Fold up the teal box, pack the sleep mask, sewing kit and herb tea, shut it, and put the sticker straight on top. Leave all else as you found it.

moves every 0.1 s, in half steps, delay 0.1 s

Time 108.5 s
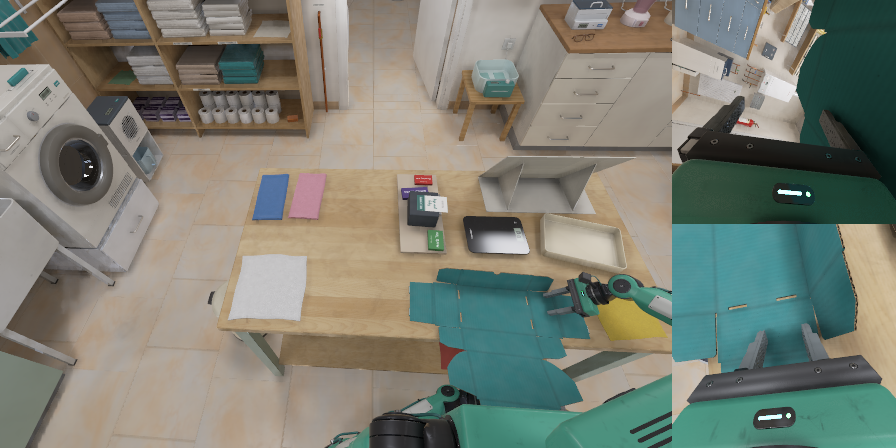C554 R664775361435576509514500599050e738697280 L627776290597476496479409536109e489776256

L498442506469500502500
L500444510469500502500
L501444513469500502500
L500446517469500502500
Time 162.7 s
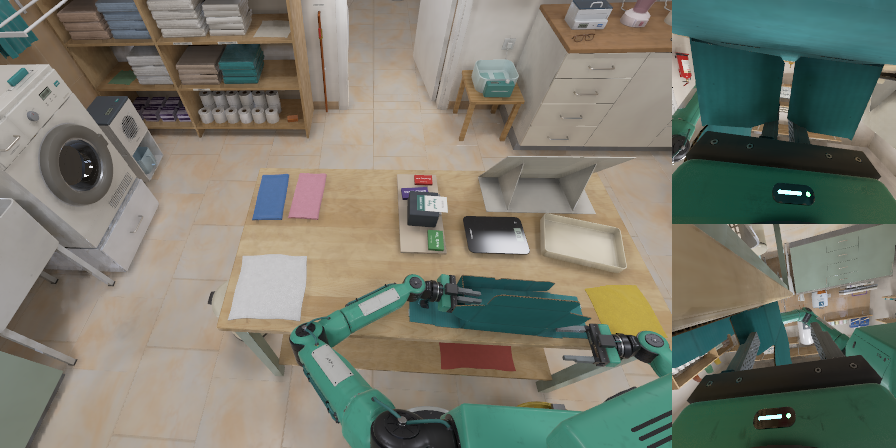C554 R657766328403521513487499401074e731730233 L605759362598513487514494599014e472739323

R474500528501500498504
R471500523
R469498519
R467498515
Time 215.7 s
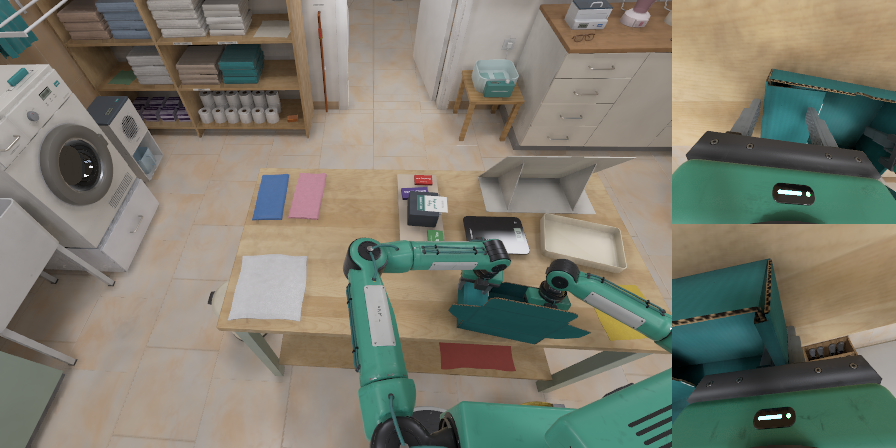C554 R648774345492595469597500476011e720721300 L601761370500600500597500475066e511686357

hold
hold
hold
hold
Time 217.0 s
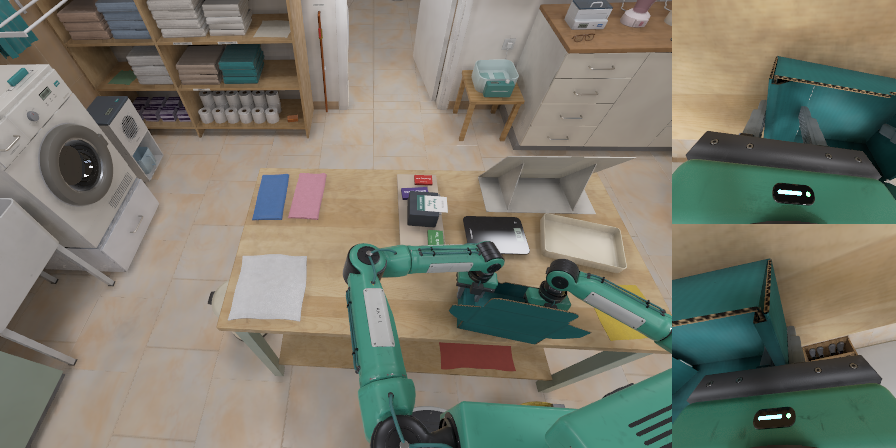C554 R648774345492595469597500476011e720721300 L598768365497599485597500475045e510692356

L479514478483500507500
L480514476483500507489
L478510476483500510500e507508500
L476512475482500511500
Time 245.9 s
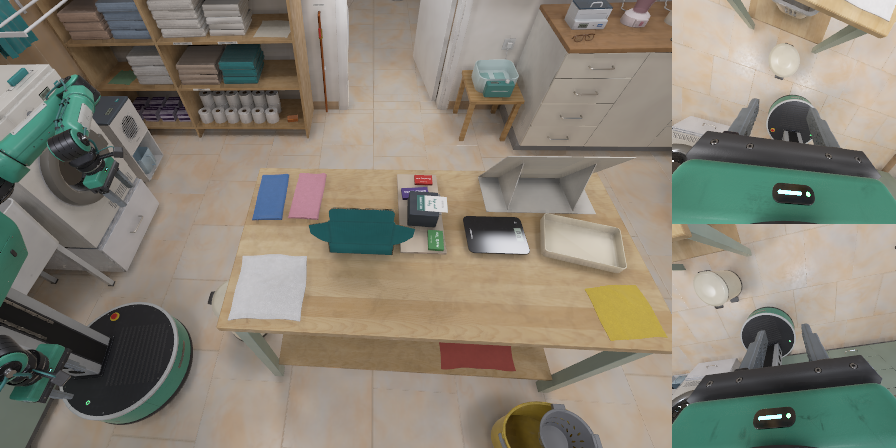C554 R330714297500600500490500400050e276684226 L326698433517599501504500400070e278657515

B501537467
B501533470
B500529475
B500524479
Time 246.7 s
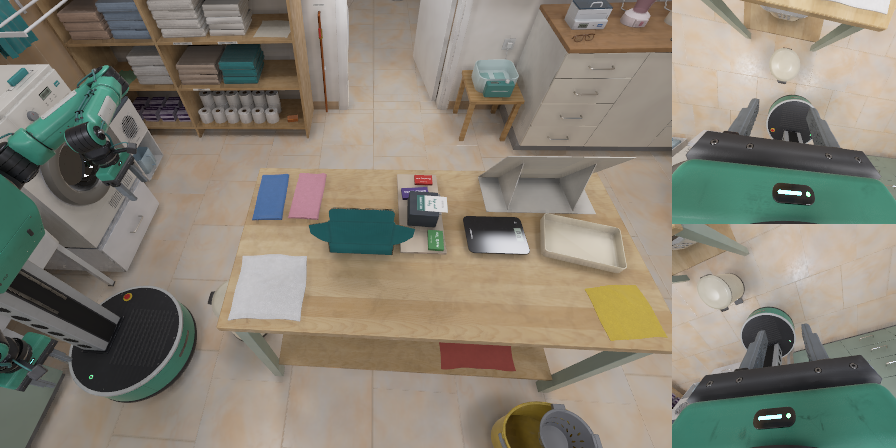C554 R319714302500600500478500403050e256684239 L333698437517599499491500400070e296657526

B500505499
B500511500
B500521500
B500531500
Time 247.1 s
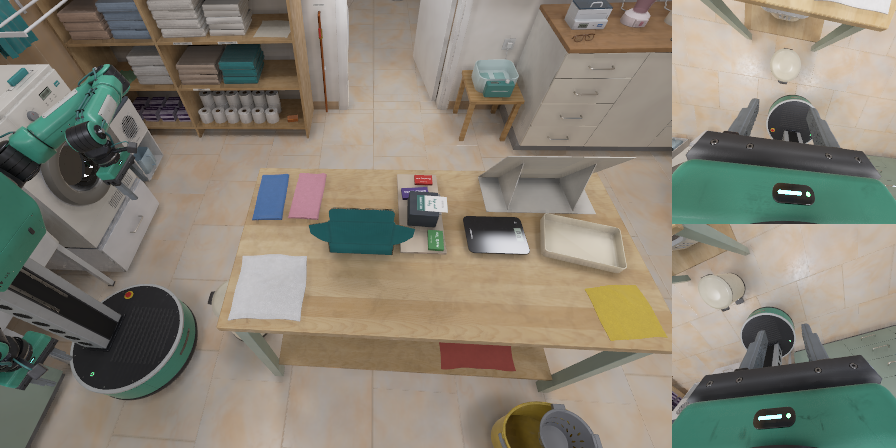C554 R319715305500600500477500403050e256684243 L333698440517599500491501400070e297657530

B500541500
B500548500
B500555500
B500561500
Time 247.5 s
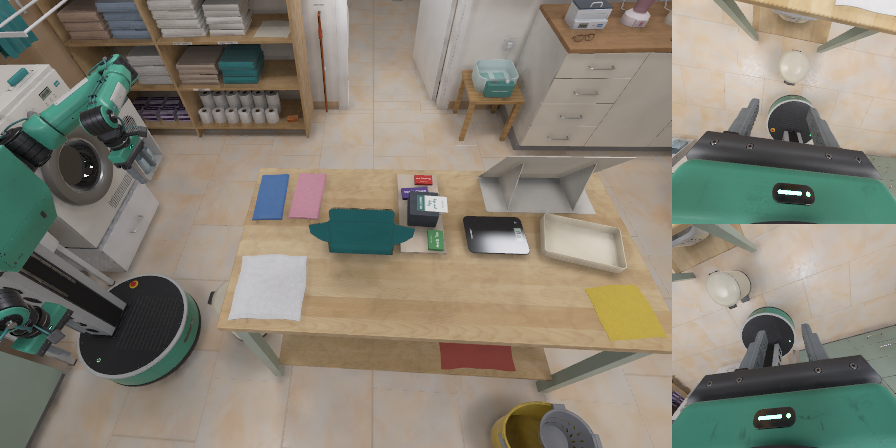C554 R321714326500600500477500403050e258684263 L335698461517599499491500400070e298657550

B500566500
B500568500
B500570500
B500570500
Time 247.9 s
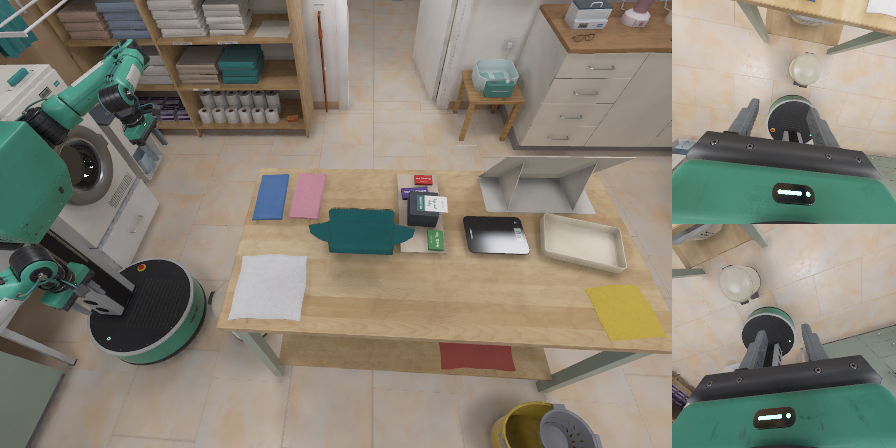C554 R324714355500600500477500403050e260684292 L338698490517599499491501400070e301657579

B500568500
B500566500
B500562500
B500556500
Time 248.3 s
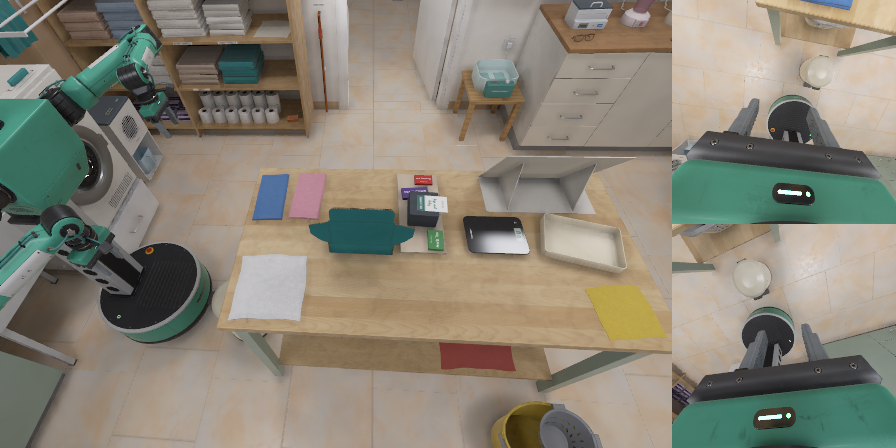C554 R326714380500600500477500403050e262684313 L340698515517599499491500400070e303657600

B500549500
B500541500
B500532500
B500522500
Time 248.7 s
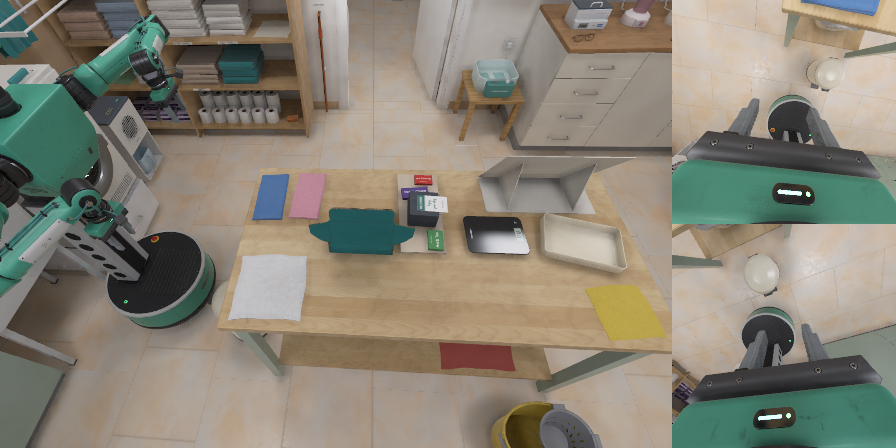C554 R328714402500600499477499403050e264684338 L342698537517599499491500400070e305657624

B500512500
hold
hold
hold
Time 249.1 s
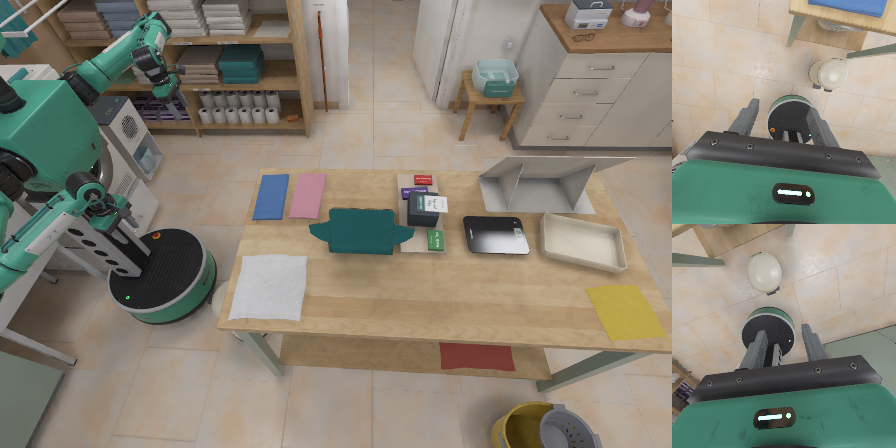C554 R328714404500600500477500403050e264684341 L342698539517599499491500400070e305657627

hold
hold
hold
B500502499
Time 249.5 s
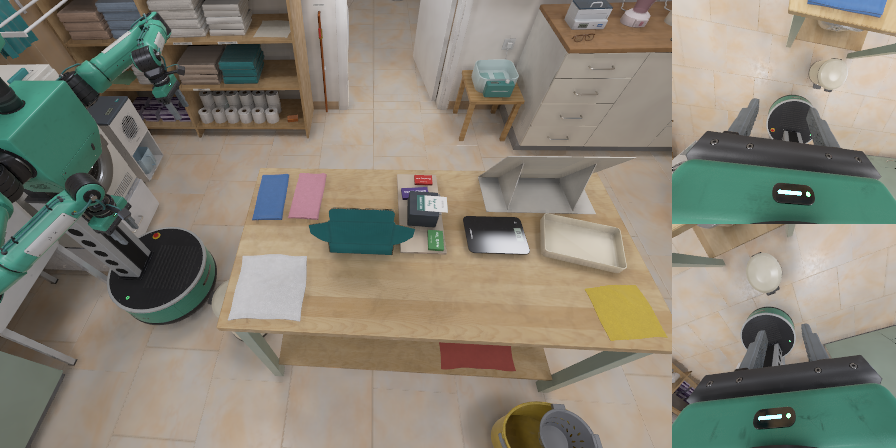C554 R328714404500600500477500403050e264684341 L342698539517599499491500400070e305657627

B500505496
B500510492
B500514489
B500519486
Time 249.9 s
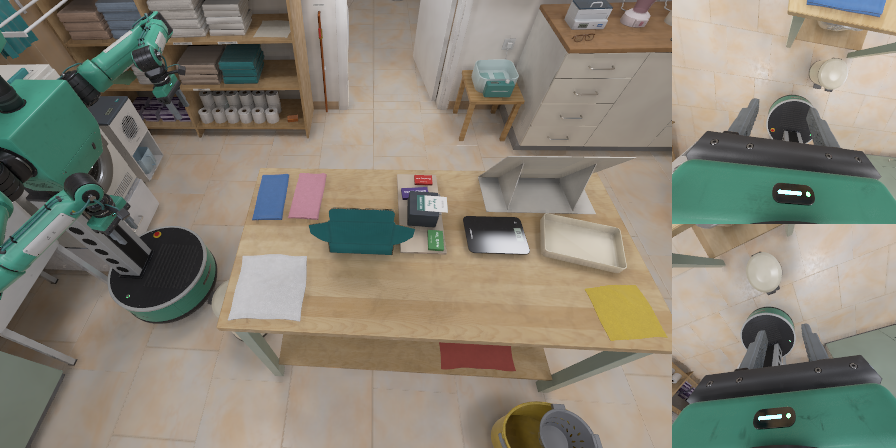C554 R327714404500600500476500403050e263684342 L343698539517599499489501401070e307657628

B501523482
B501527479
B501531476
B501535473
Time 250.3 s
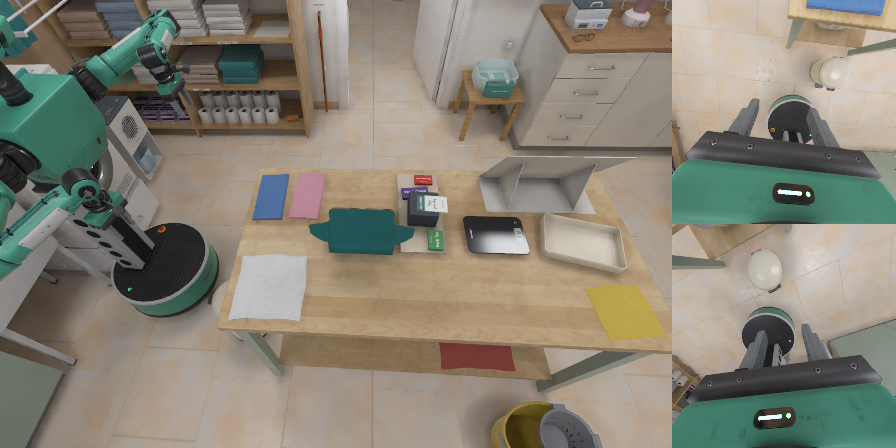C554 R322714410500600500470500405050e254684352 L347698543517599498483501401070e317657634

B501540469
B501543467
B502546464
B502550462
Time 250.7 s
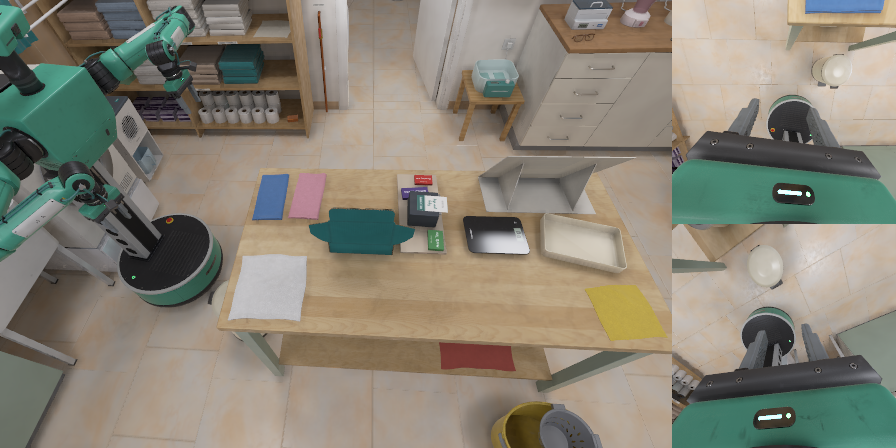C554 R315714418500600500460500408050e242684366 L353698548516599496474501404070e333657642

B502554459
B502556456
B503559454
B503562452
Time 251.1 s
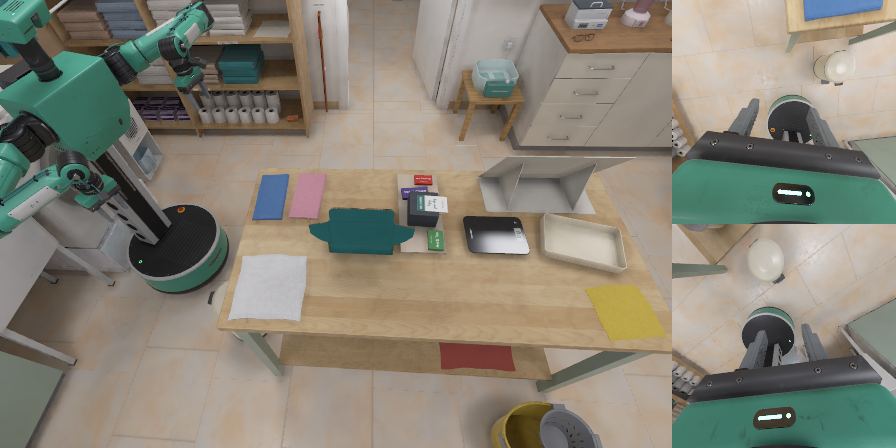C554 R308714429500600500449500414050e228684388 L362698553516599494461501408070e354657649

B503564450
B503567448
B504569447
B504571446
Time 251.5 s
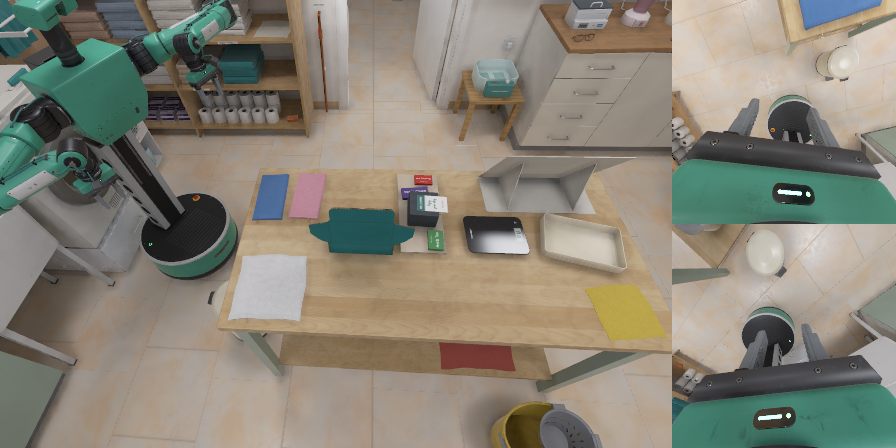C554 R301714443500600500436500423050e216684415 L373698558515599492448501415070e380657654

B504572445
B504574443
B504575442
B504576441
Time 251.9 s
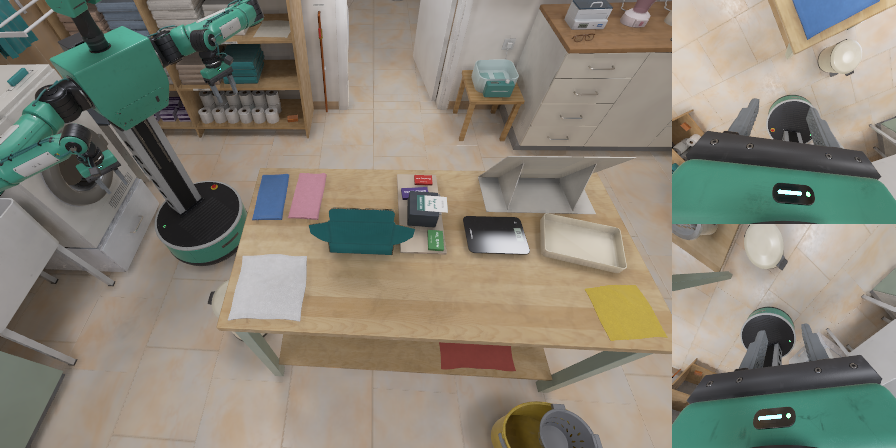C554 R296714460500600500424500435050e208684447 L387698561513599489434501425070e410657655

B505576441
B505577440
B505577440
B504577440
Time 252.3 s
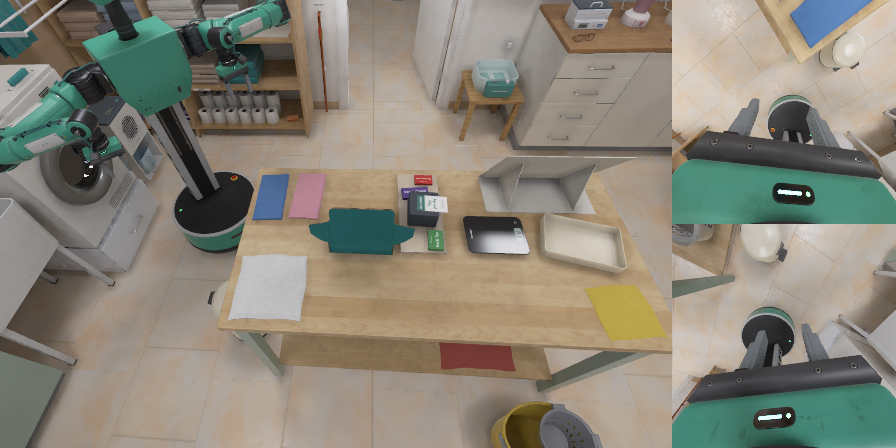C554 R295714477500600500415500447050e205684472 L400698562511599487423501436070e433657651

B504577441
B504576441
B505576441
B504575442
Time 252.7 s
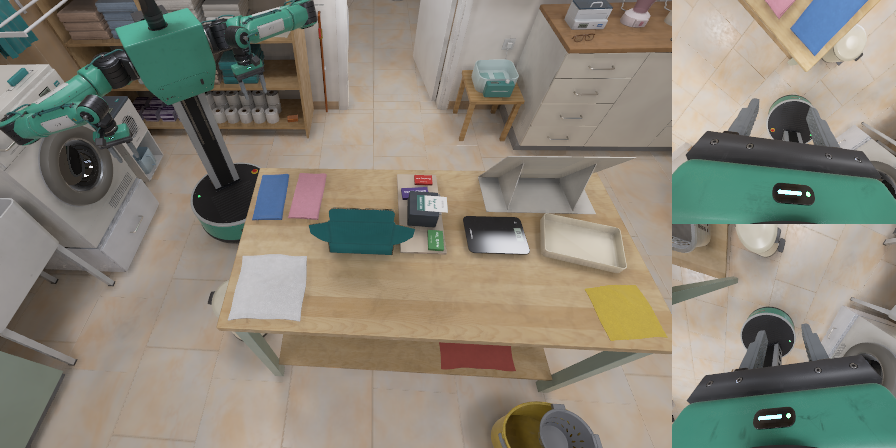C554 R296714497500600500406500465050e208684515 L416698561508599485412500452070e469657640

B504573443
B504571445
B504570447
B504568447
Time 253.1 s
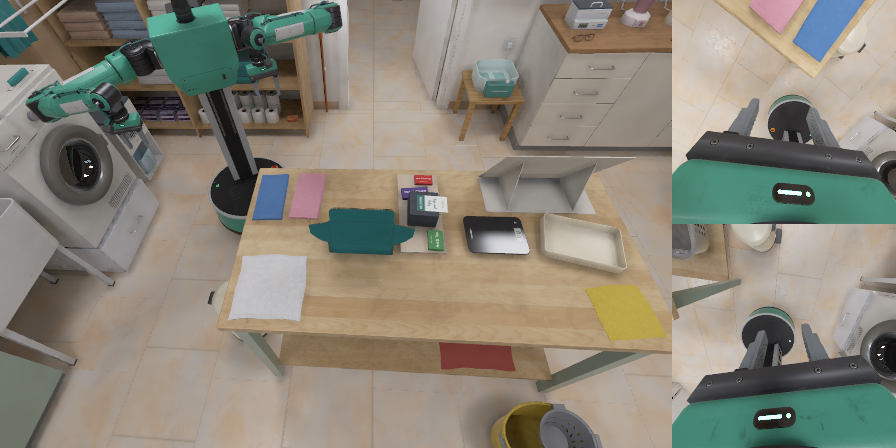C554 R300714514500600500402500481050e217684546 L429698557506599484406501467070e495657626

B503565449
B503563451
B503561454
B503558456
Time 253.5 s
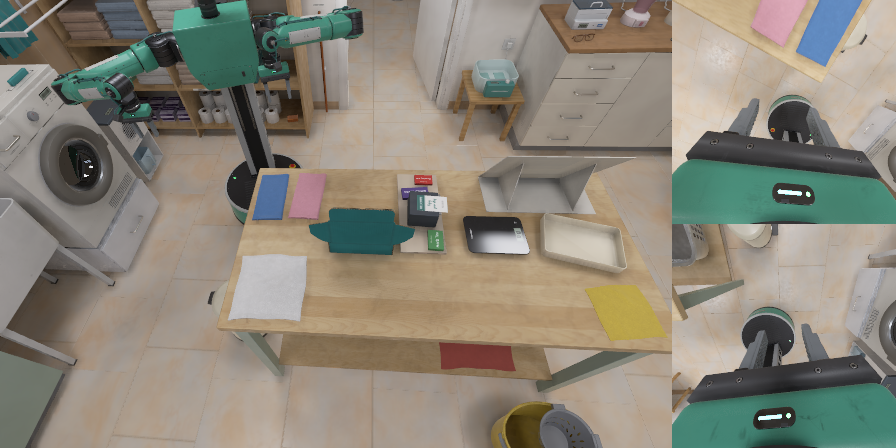C554 R306714528500600500400500495050e228684572 L440698551504599484402500481070e515657611

B502555458
B502551460
B502548462
B502544465
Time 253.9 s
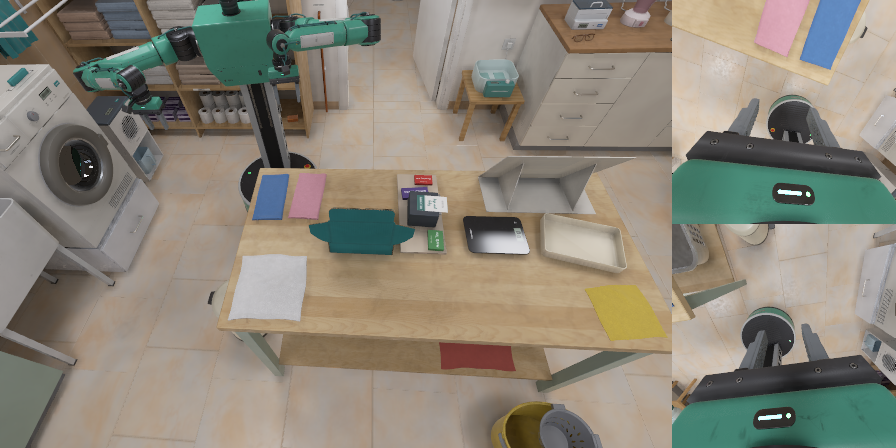C554 R313714539500600500400500507050e240684592 L448698546501599483400500493070e530657596

B501540469
B501537472
B501533474
B501529477
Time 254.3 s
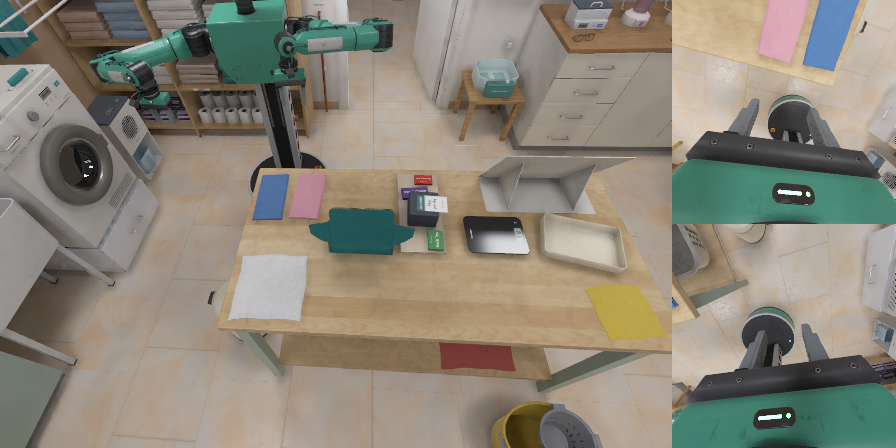C554 R318714546500600500401500516050e250684605 L454698541500599483400500502070e539657584

B500525481
B500521484
B500516487
B501512491
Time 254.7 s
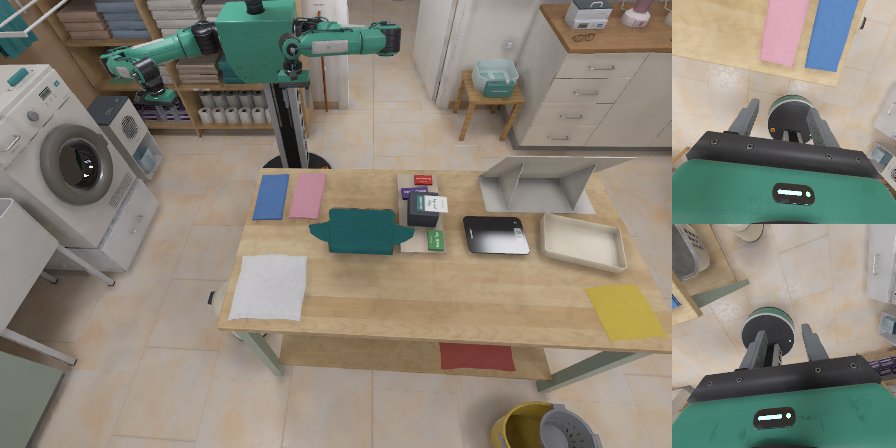C554 R322714550500600500402500521050e257684612 L457698539499599483400500507070e544657577

B500508494
hold
hold
hold
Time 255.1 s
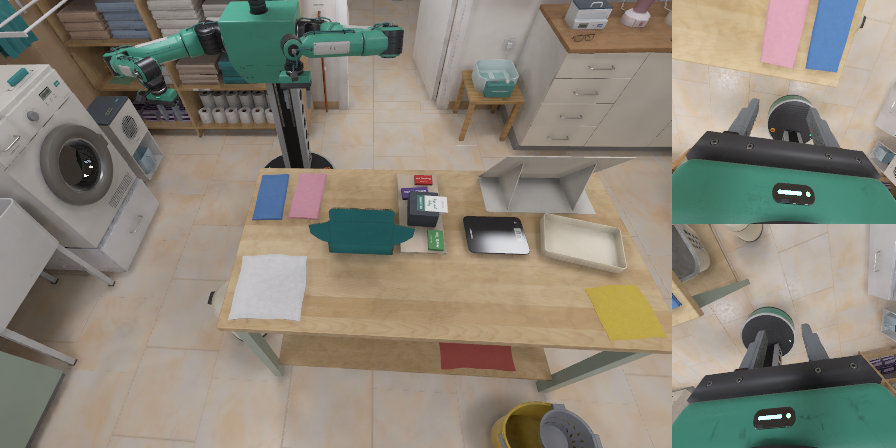C554 R322714551500600500402500522050e258684614 L457698538499599483400500508070e545657575

hold
hold
hold
hold
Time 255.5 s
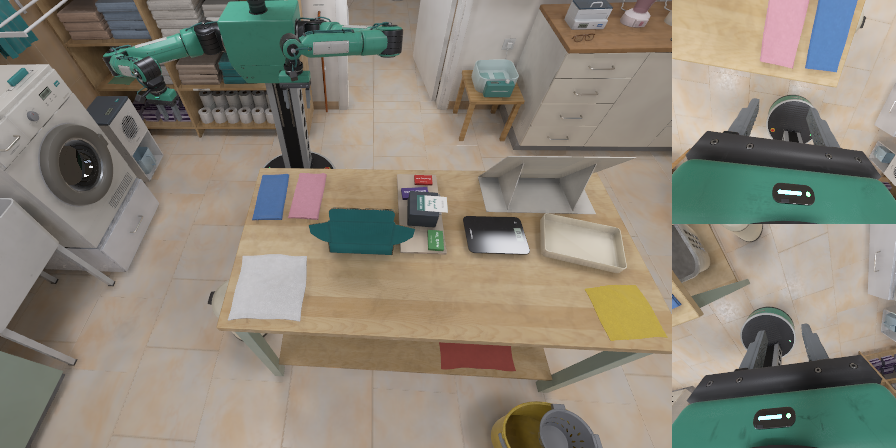C554 R322714551500600500402500522050e258684614 L457698538499599483400500508070e545657575

hold
hold
B501503500
B504510500
B507519500
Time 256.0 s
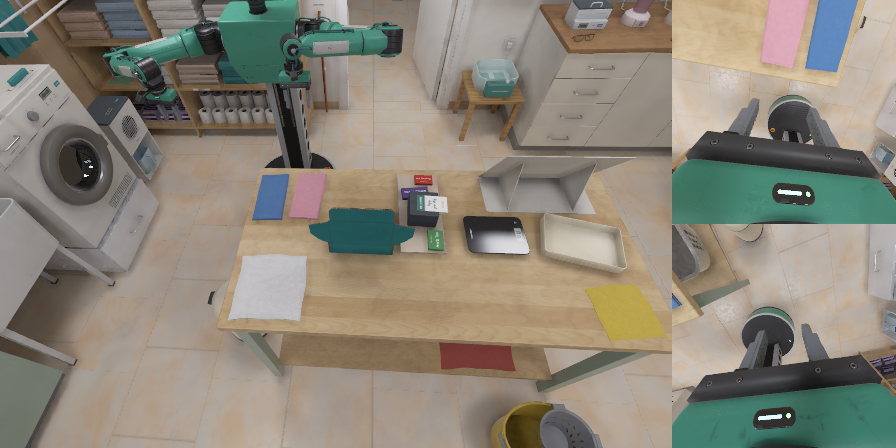C554 R322714551500600500402500522050e258684614 L457698538499599483400501508070e546657575

B510527500
B513534500
B516540500
B518546500
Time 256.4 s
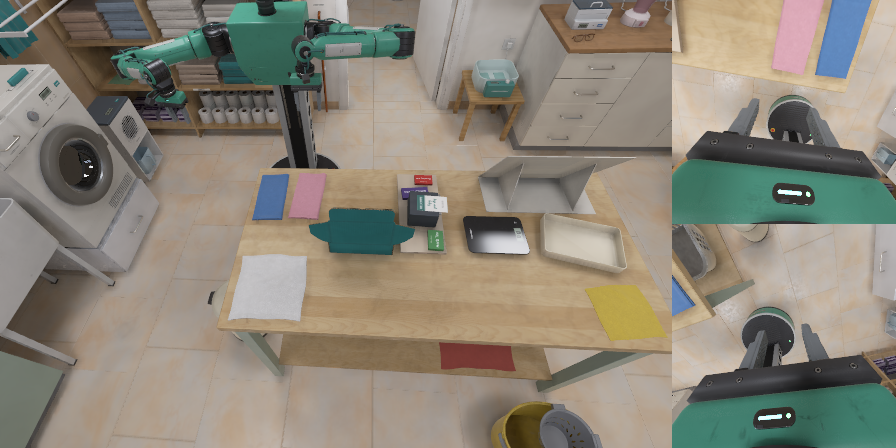C554 R335714545500600500402500522050e269684608 L470698532499599483400501508070e556657571

B520552500
B521557500
B523561500
B524565500
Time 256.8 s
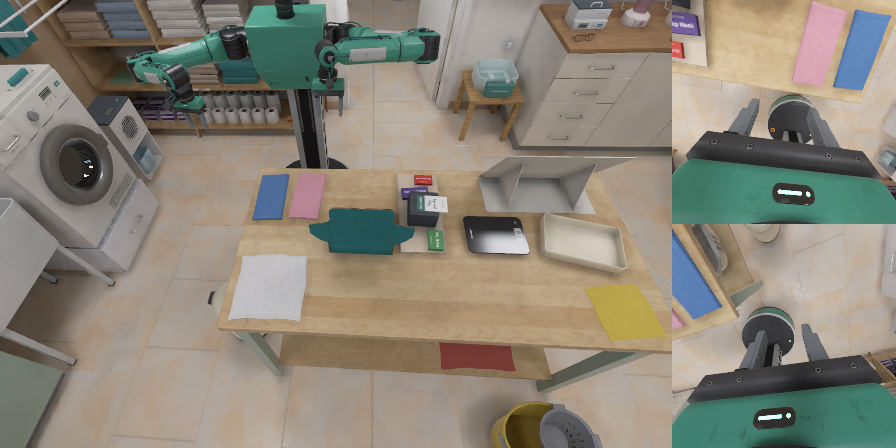C554 R360714533500600500402500522050e296684596 L495698520499599483400501508070e583657558

B525567500
B526568501
B526567501
B525566500
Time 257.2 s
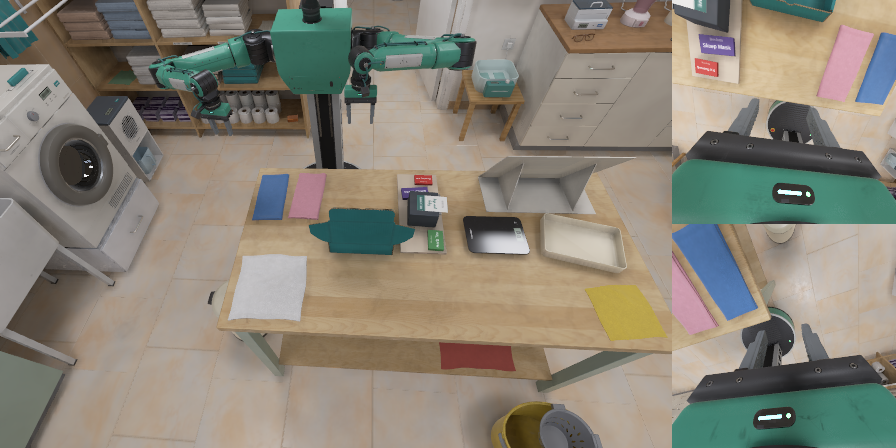C554 R388714520500600500402500522050e324684583 L523698507499599483400500508070e611657545

B524564500
B524562500
B522558500
B520553500
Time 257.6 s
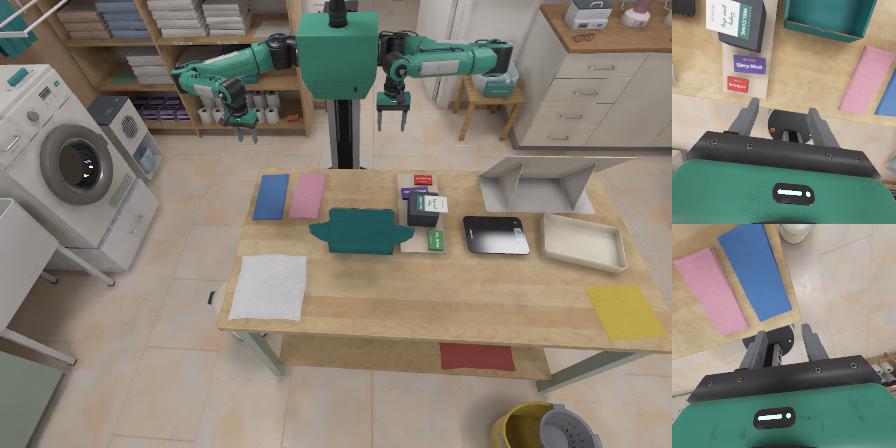C554 R414714508500600500402500522050e349684571 L549698495499599483400500508070e636657533

B518548500
B516542500
B513535500
B511528500
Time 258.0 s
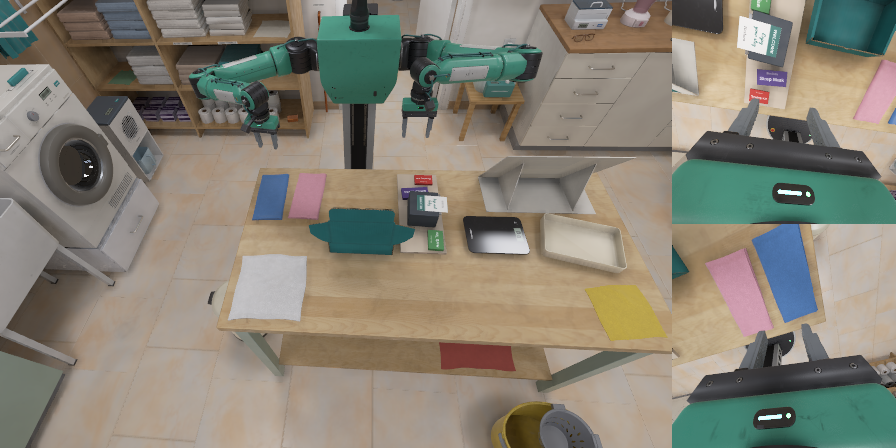C554 R432714500500600500402499522050e367684563 L567698487499599483400500508070e654657525

B508520500
B504512500
hold
hold
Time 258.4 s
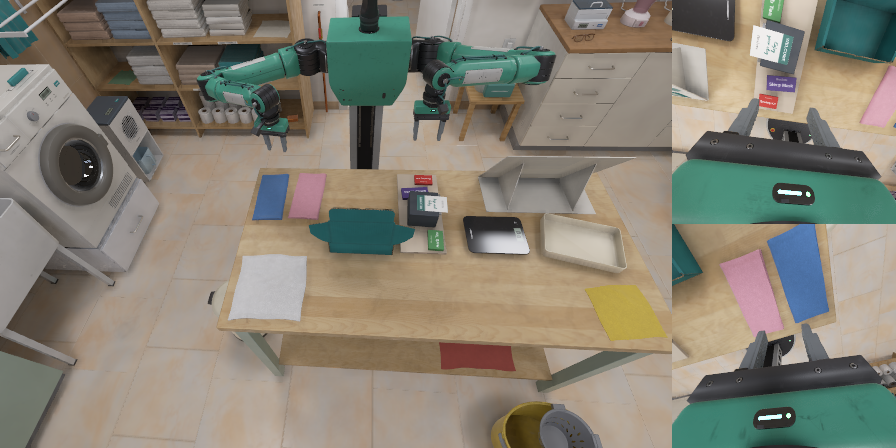C554 R437714497499600500402499522050e373684560 L572698484499599483400500508070e660657522

hold
hold
hold
hold
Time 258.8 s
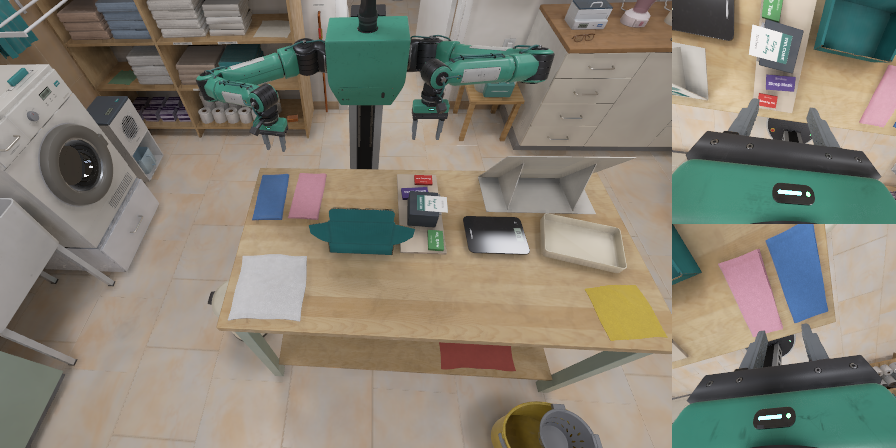C554 R436714497500600500402500522050e373684560 L571698484499599483400501508070e660657522

hold
hold
hold
hold
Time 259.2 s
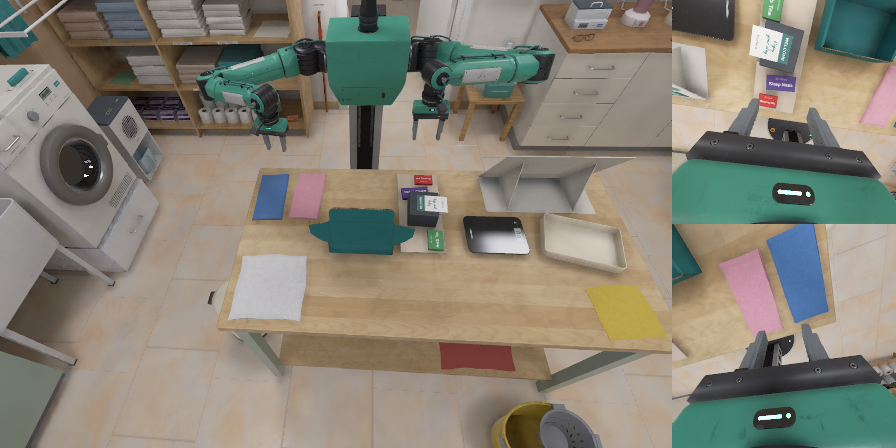C554 R436714497500600500402500522050e373684560 L571698485499599483400500508070e660657522

L503514502501514498500
L505528504504530498503
L508534503504536498500
L508534503504536498497
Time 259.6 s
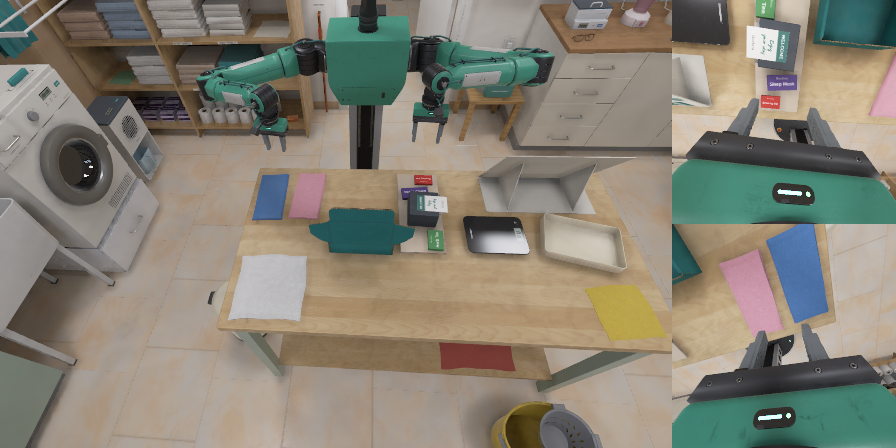C554 R436714497500600500402500522050e373684560 L572703485498599485403501525073e661660522

L506534505505536496500
L506534505504538495500
L506534502502536497500
L506534502504536498500
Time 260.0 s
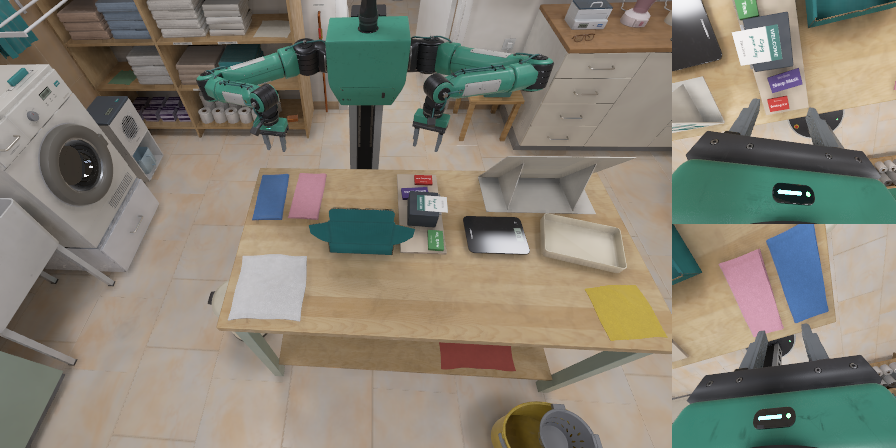C554 R436714497500600500402500522050e373684560 L573711485497599489414503550068e662665522

L506532505505536496500e503512500
L506532505505536496503
L506532505504536498500
L506534505504536498495
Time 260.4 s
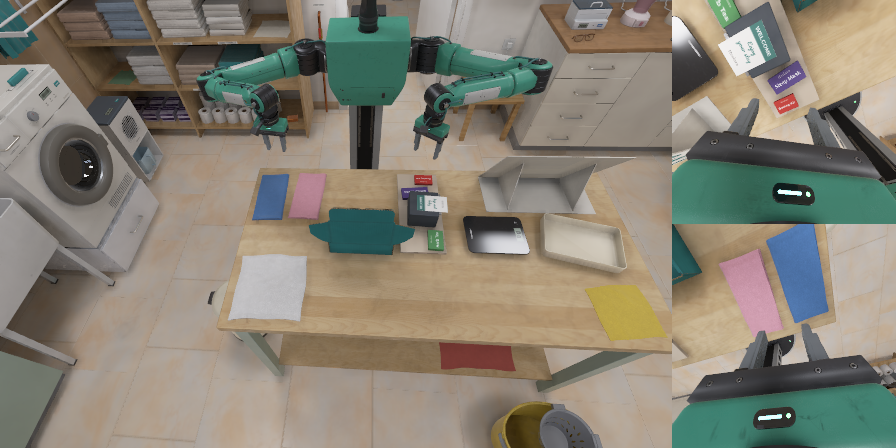C554 R436714497500600500402500522050e373684560 L575718485497600494430502572071e663668523

L508534503502536497500
L508534503504536495500
L508532503505536496500
L508532503504536498500
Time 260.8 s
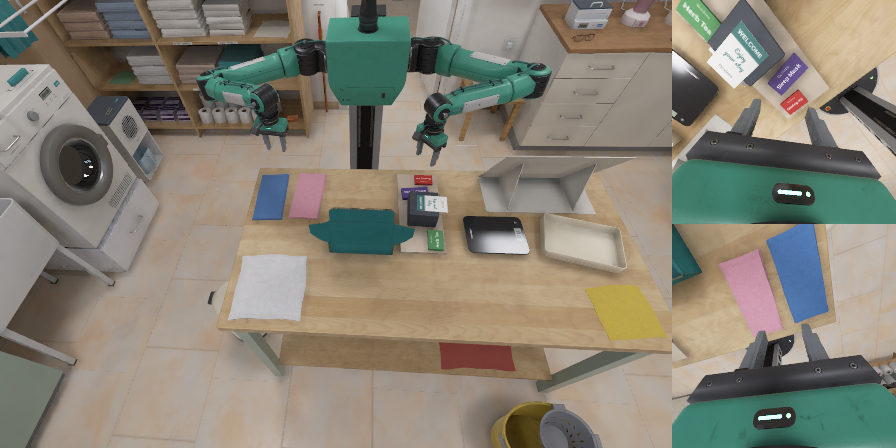C554 R437714497500600500402500522050e373684560 L576726486498600498452501588065e663672522

L508532503502536497500e498510496
L508538503502536497503e496510495
L506556499502536497500e493520493
Re501506496 L504578498501536498496e496534492
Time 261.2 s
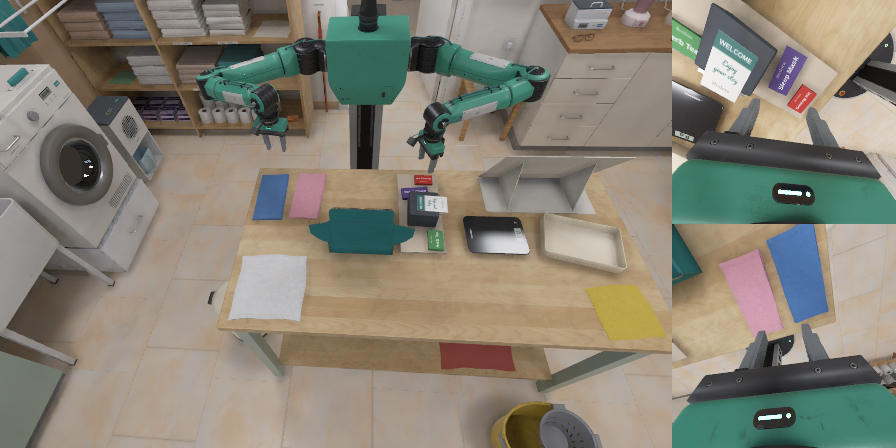C554 R437714497500600500402500522050e373684560 L577735485500600500477500597068e663675522

L504588498500536500500e498540493
L504582498499532502500e496532495
L503554502499520502500
L502516501
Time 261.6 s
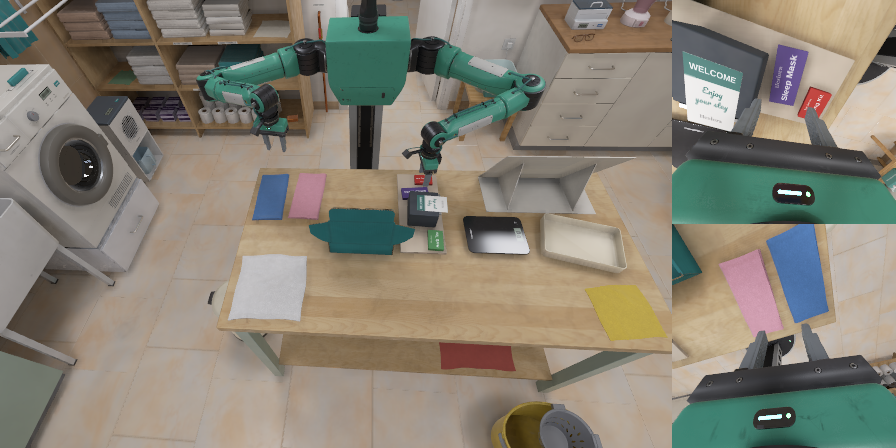C554 R437714497500600500402500522050e373684560 L578751485500600500499500600064e663682521

hold
hold
L500498503
hold
L500512503500500500503
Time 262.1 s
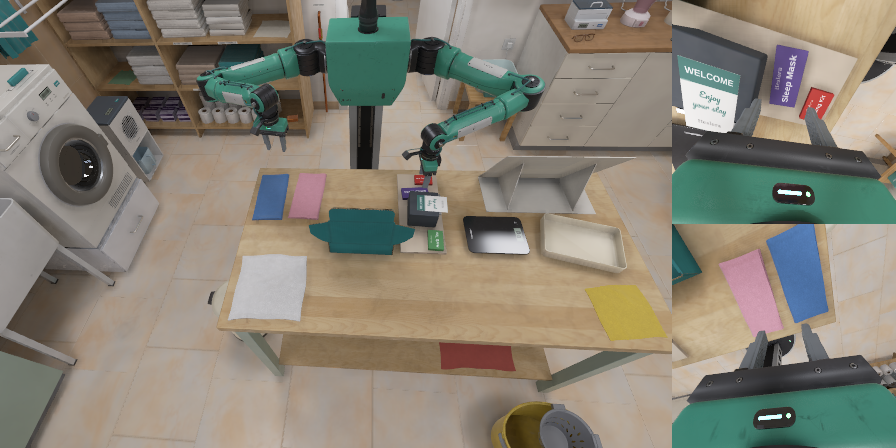C554 R437714497500600500402500522050e373684560 L578751485500600500499500600064e663682521

L500538503
L502556504500500500496
L502560504
L500554503
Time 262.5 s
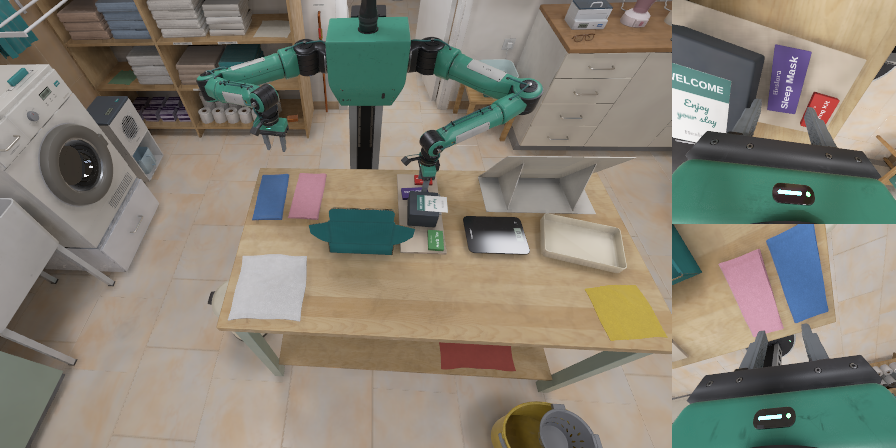C554 R437714497500600500402500522050e373684560 L578762485500600500499500600063e662686521

L502546501
L502538501
L500528503
L500520503
